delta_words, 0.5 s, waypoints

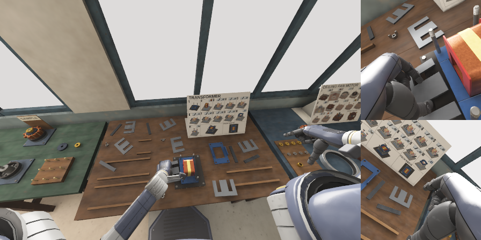R 454 421 224, 0 100 0, -19 0 98, 72, tips 15 -12 123, 15 105 124, 6 43 74, -10 40 66, -21 39 60. L -51 719 227, 22 97 3, 16 0 -99, 20, tips 15 -23 124, 15 -71 125, 7 -45 63, -10 -43 56, -22 -42 50. Base. Camera 1540, 0 76 65, 100 0 0

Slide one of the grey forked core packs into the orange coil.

R right 0 close 1t500500500i500500500m500500501r500500501l501500500 L left 3 up 25 cw 4 tipleft 7 close 15t501485497i502514497m500500500r500500500l500500500 B500500500
